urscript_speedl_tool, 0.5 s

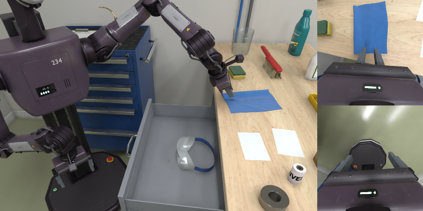R -354 720 530, 0 100 0, -80 0 -60, 110. L 276 511 771, 52 83 20, -3 25 -97, 24. Camera 737, -3 59 80, 100 5 0

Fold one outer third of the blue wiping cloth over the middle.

speedl(in_tool([0.000, 0.000, 0.000, 0.00, 0.00, 0.00]), a=5) # right
rq_move(0) # right
speedl(in_tool([-0.009, 0.096, -0.001, -0.47, -0.28, -0.05]), a=5) # left
rq_move(200) # left
